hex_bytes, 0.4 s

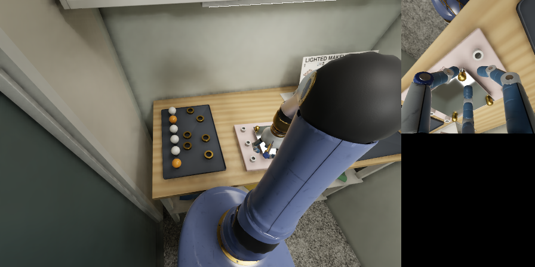R 267 607 365, 0 100 7, -46 -7 88, 38, tips 0 -26 146, 23 13 147, -24 14 147. Base. Camera 706, 0 80 60, 100 0 0

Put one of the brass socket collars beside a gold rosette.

BADABE80985183233DBB7800800800800800800800800800800800800
